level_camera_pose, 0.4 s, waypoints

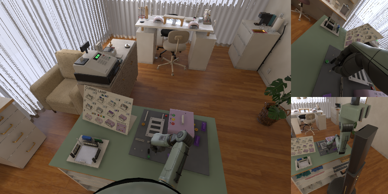R 71 892 394, -5 100 3, -89 -6 46, 5, tips 20 42 148, 31 65 149, 8 67 149, -13 50 69. Base. Camera 990, 0 72 70, 100 0 0
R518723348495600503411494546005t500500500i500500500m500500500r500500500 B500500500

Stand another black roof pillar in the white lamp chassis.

R501710350495600503411494545000t500514495i499493498m500493497r500502499
